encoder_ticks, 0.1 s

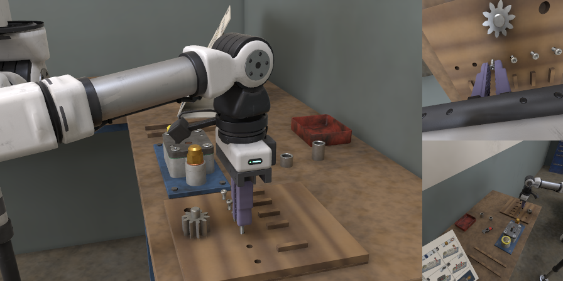R joints 99 95 -82 117 -82 95 -162, 568 -280 49, 0 0 -100, 0 100 0, 10. Torso joints 481. Base. Camera 400 -822 383, 21 91 -36, 97 -24 -3
3177,3124,1117,3376,1115,3132,206,10,481,0,0,2048

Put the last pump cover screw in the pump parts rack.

3177,3122,1114,3377,1112,3130,207,0,481,0,0,2048
